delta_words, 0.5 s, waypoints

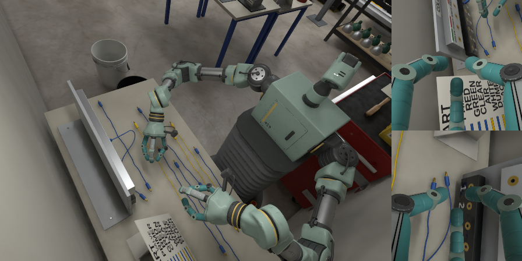R -3 849 400, 1 63 -77, -91 -31 -27, 26, tips 0 -21 147, 18 10 147, -18 10 147. L 106 642 199, -67 59 44, 66 22 72, 25, tips 0 21 146, 18 -10 147, -18 -10 146. Base. Camera 1018, 17 83 54, 98 -20 0

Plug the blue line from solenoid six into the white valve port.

R left 35 down 105 near 59 tipnear 1 ccw 14 tipleft 5 open 1i500500500m500500500 L right 0 open 1i501499500m500500500 B500500500
